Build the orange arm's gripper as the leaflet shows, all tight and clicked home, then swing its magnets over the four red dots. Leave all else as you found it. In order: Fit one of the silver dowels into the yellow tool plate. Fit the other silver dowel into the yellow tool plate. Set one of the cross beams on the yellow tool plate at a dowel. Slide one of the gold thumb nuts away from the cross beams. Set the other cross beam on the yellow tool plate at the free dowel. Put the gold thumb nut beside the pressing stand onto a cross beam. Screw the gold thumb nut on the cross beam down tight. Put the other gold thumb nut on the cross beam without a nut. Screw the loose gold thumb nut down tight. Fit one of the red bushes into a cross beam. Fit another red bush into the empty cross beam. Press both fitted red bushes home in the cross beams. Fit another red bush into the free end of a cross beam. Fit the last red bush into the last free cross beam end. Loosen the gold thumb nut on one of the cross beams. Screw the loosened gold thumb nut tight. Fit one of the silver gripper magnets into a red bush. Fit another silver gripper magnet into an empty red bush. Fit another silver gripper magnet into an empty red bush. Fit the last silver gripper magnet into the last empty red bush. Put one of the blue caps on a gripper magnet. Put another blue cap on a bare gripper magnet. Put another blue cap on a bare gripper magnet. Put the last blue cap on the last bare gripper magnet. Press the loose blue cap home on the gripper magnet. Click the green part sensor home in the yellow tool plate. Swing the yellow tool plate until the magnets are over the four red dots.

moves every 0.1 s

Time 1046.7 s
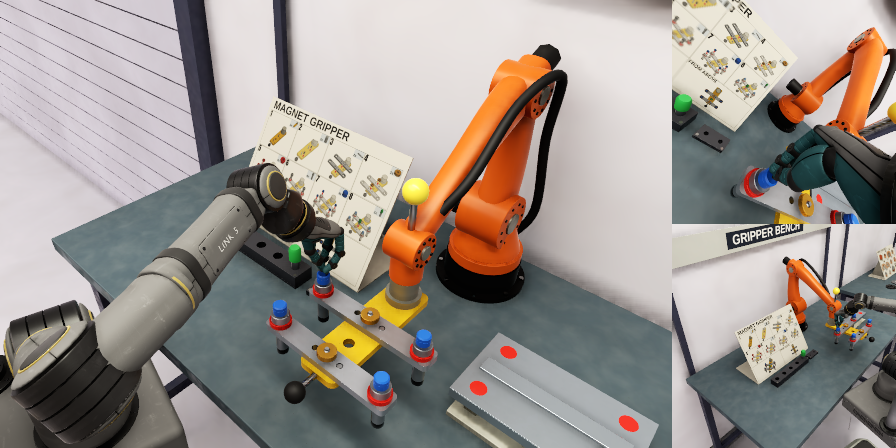C536 R499642418500600500586500552000t511540603i518540605m502540604e446602331

hold
R500501500t506524485i497483490
hold
R500503500t506523486
R500504500t506522487i498484491m502492496
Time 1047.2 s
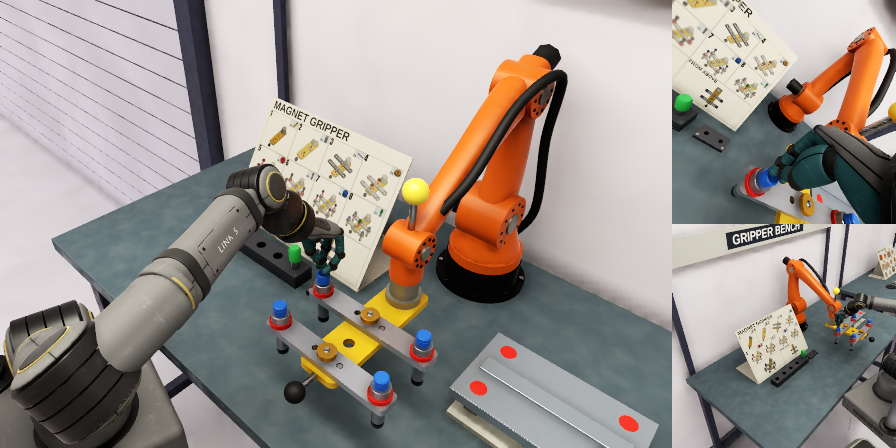C536 R499642418500600500586500552000t511543601i518537604m502540604e446602331

R500505500t506521487i498485491e502503499
R500506500
R501506500t505524485i498483490m500490494
R501506500
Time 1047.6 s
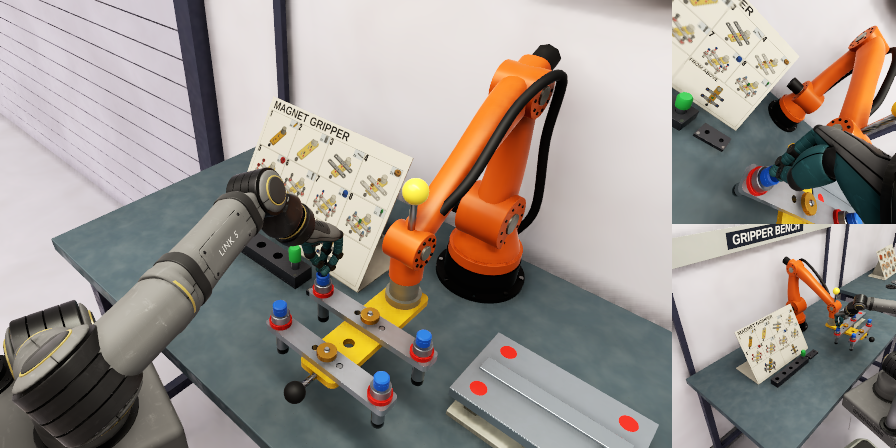C536 R499643418500600500585500552000t512541602i517537604m505540604e446603330

R500507500m499491495
R500508500
hold
R501509500
